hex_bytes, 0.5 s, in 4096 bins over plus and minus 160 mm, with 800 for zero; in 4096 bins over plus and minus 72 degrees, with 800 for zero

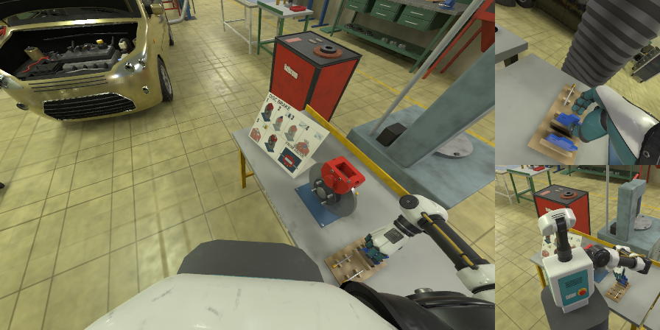R 472 685 94, 6 99 -16, -91 -1 -42, 23, tips 15 28 125, 24 66 125, 6 66 125, -10 40 66, -21 39 60. Base. Camera 1524, 0 81 59, 100 0 0

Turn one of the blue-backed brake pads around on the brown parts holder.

800800800800800800F1F80287D80180178680180178F7FD800800800800800800800800800
